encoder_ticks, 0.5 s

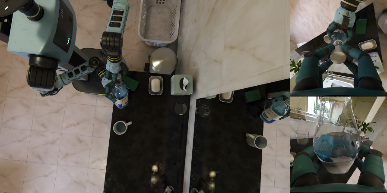R joints -29 7 -32 127 -94 -80 152, 367 -269 196, 65 -76 -6, -71 -63 32, 65, tips 19 -43 131, 19 38 131, -19 39 131, -19 -44 131. L joints 77 -8 -61 89 -105 93 151, 369 -193 344, 0 -45 -89, 48 79 -39, 14, tips 20 14 130, 19 -16 130, -19 -16 130, -19 15 130. Torso joints 734. Camera 511 -334 1189, -1 8 -100, 99 10 0
1719,2132,1689,3494,973,1143,3782,65,19,-43,131,19,38,131,-19,39,131,-19,-44,131,2925,1958,1358,3058,849,3110,3761,14,20,14,130,19,-16,130,-19,-16,130,-19,15,130,734

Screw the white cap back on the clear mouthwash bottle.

1718,2132,1689,3495,972,1143,3781,51,19,-32,130,19,23,129,-19,25,130,-19,-26,130,2907,1952,1333,3052,829,3084,3758,0,19,8,128,18,-7,127,-20,-9,128,-20,7,127,735
